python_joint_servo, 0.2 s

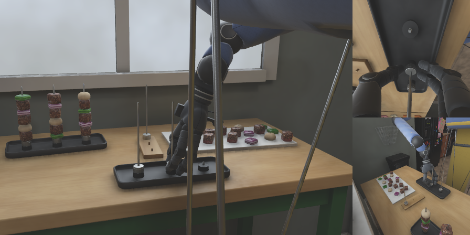R joints 63 36 -103 104 -44 -21 -24, 621 -21 37, 8 36 -93, -98 18 -1, 34, tips 0 -29 176, 15 27 178, -15 27 178. Torso joints 944. Camera -246 346 414, 89 -38 -26, -39 -92 2
arm.servo_j([1.107, 0.626, -1.793, 1.816, -0.773, -0.367, -0.422])
arm.gripper.move(0.034)
arm.move_thumb(0.000, -0.029, 0.176)
arm.move_index(0.015, 0.027, 0.178)
arm.move_middle(-0.015, 0.027, 0.178)
torso.move(0.944)

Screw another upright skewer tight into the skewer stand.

arm.servo_j([1.192, 0.566, -1.862, 1.712, -0.840, -0.113, -0.834])
arm.gripper.move(0.033)
arm.move_index(0.015, 0.026, 0.177)
